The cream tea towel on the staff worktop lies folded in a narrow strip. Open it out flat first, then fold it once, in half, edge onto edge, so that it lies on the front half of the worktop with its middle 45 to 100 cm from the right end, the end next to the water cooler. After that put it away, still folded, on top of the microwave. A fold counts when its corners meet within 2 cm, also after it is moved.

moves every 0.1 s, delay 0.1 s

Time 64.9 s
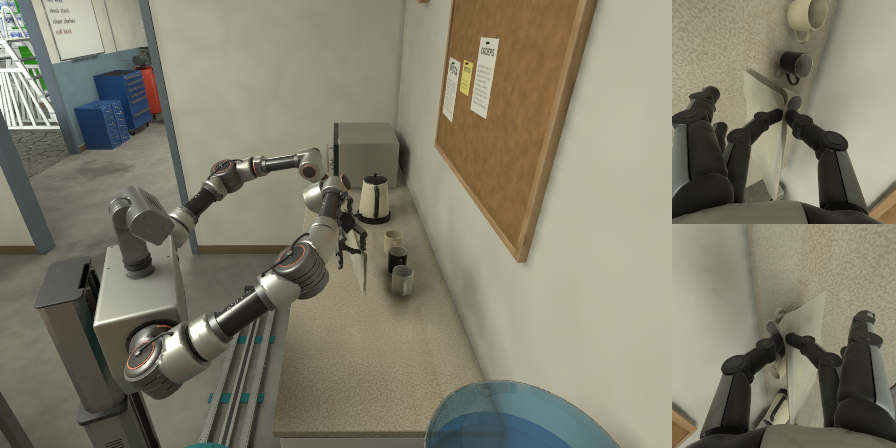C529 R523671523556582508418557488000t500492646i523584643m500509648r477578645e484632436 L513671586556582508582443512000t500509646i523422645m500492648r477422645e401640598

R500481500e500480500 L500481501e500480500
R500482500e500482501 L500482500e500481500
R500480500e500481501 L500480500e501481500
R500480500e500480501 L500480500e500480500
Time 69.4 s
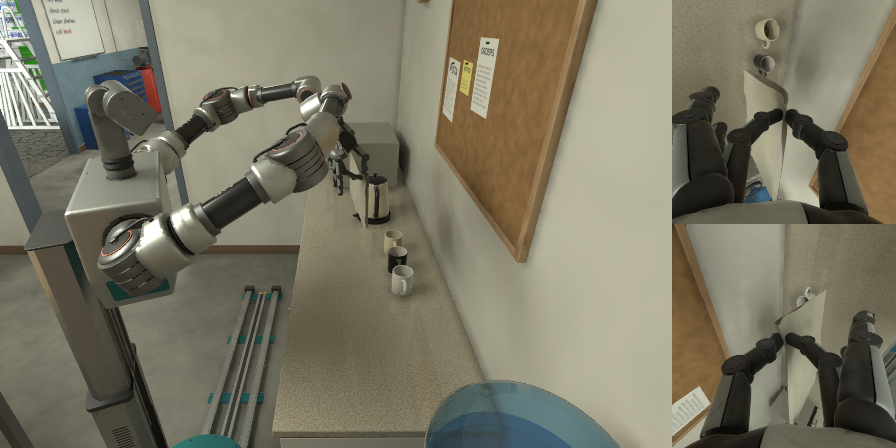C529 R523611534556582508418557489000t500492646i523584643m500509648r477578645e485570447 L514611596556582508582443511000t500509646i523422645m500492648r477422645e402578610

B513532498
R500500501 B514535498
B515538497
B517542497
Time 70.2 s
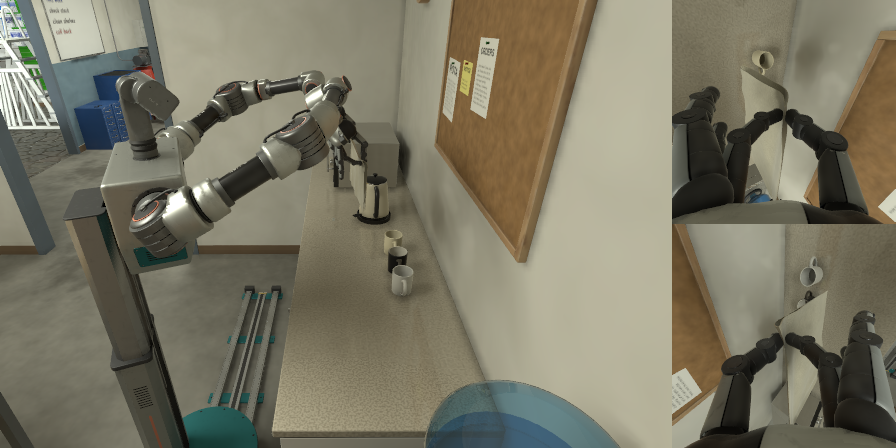C529 R524611569556582507418557490000t500492646i523584643m500509648r477578645e484570486 L516611632556582507582443510000t500509646i523422645m500492648r477422645e404577650

B521555496
B521557496
B523559496
B523561496
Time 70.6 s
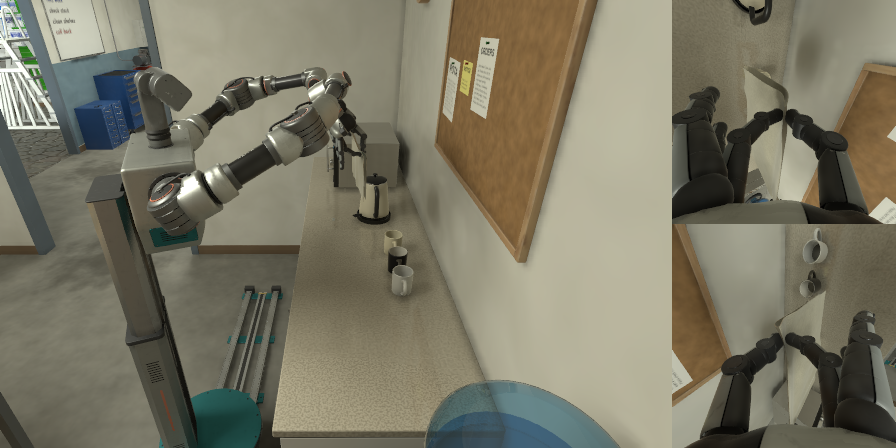C529 R524611590556582507418557491000t500492646i523584643m500509648r477578645e484570504 L517611652556582506582443509000t500509646i523422645m500492648r477422645e405577670

B523563496
B524564496
B524566496
B524567495
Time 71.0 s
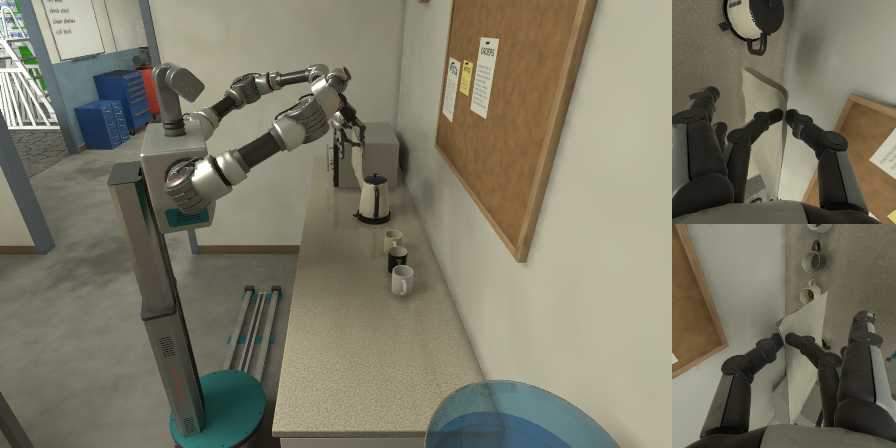C529 R525611617556582506418557492000t500492646i523584643m500509648r477578645e484570532 L519611680556582506582443508000t500509646i523422645m500492648r477422645e407577698

B525568495
B525570495
B524571495
B524571495
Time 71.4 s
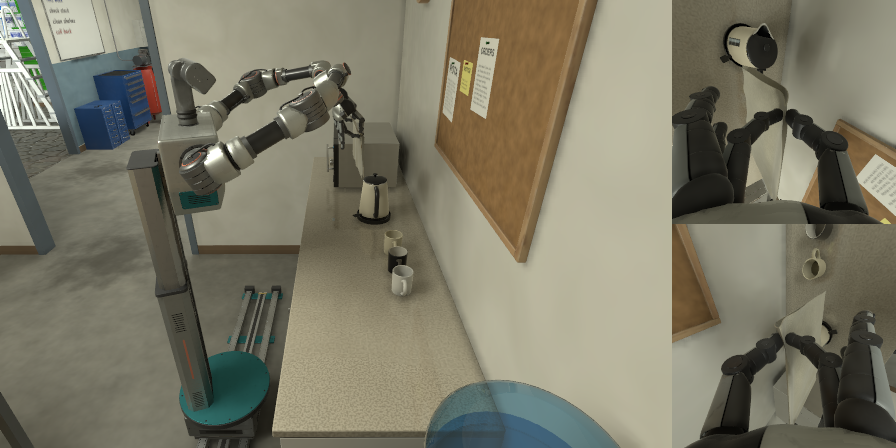C529 R526611647556582505418557493000t500492646i523584643m500509648r477578645e483570562 L521611709557582505582443507000t500509646i523422645m500492648r477422645e409577729

B525571495
B525572495
B524572495
B523572496
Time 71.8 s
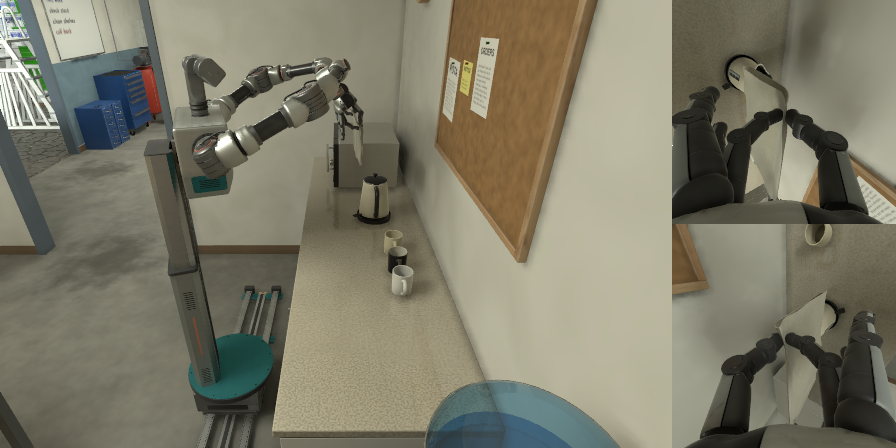C529 R527611678556582504418557494000t500492646i523584643m500509648r477578645e483570593 L522611740557582504582443506000t500509646i523422645m500492648r477422645e411577762

B523572496
B523572495
B522571495
B522570495
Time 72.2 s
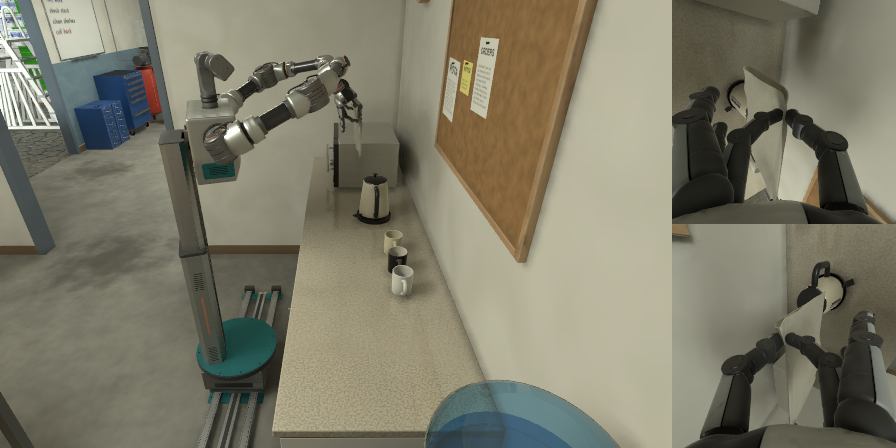C529 R527611712557582503418557496000t500492646i523584643m500509648r477578645e482570632 L524611775557582503582443504000t500509646i523422645m500492648r477422645e413577802

B522569495
B521568495
B520566496
B519565496
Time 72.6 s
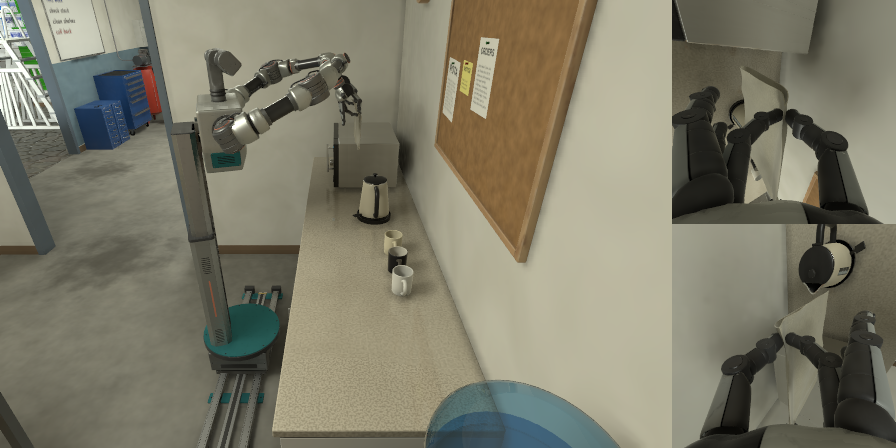C529 R528611738556582503418557497000t500492646i523584643m500509648r477578645e481570655 L526611801557582502582443503000t500509646i523422645m500492648r477422645e415577825

B518564496
B518562496
B517559496
B516557496
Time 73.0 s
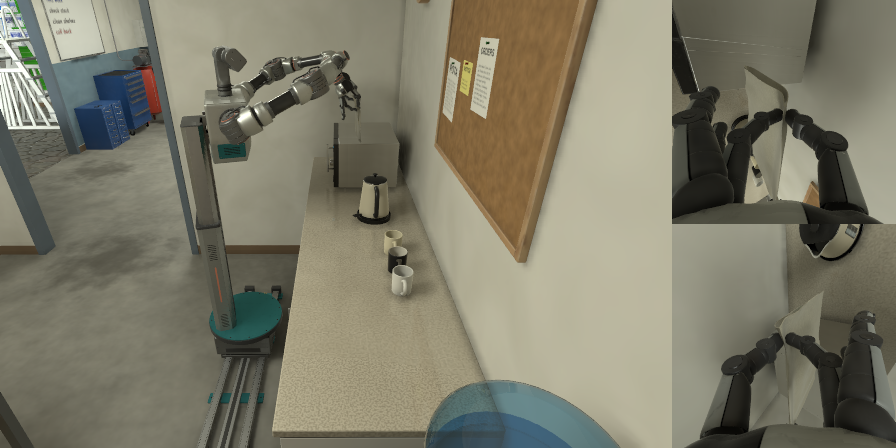C529 R528611765557582502418557498000t500492646i523584643m500509648r477578645e481570682 L526611828557582502582443502000t500509646i523422645m500492648r477422645e416577854

B516555496
B515553496
B513551497
B513548497
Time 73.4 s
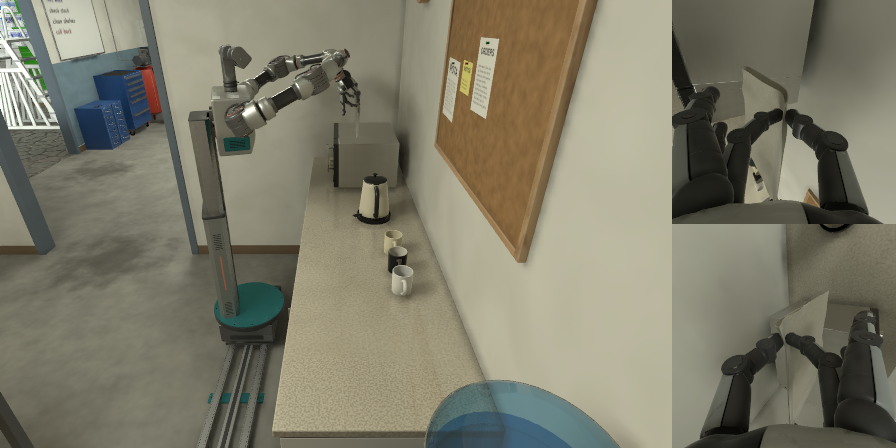C529 R529611788557582501418557499000t500492646i523584643m500509648r477578645e480570706 L528611851557582501582443501000t500509646i523422645m500492648r477422645e418577878

B513544497
B511541497
B509539498
B509536498
